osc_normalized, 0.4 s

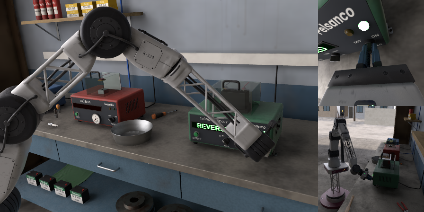R 1004 92 916, 52 71 -48, 68 -68 -26, 9. Camera 400 -825 1466, 20 93 -32, 97 -24 -7

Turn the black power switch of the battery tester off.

[0.006, -0.001, -0.001, -0.276, -0.274, 0.001, 0.88]
